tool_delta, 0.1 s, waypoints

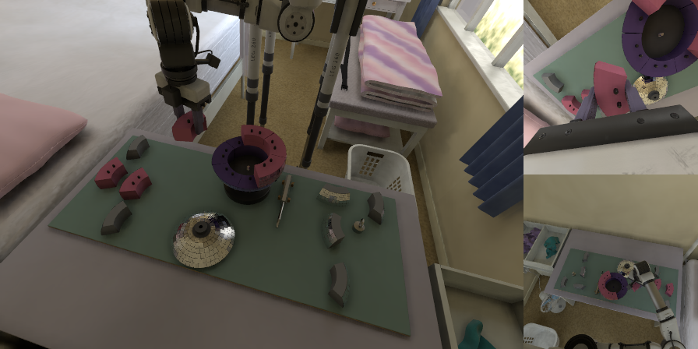R -149 388 478, -1 100 0, 86 1 -51, 44. Base. Camera 604, 5 76 64, 100 -7 0

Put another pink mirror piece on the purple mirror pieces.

R528511501501501510497 B500500500
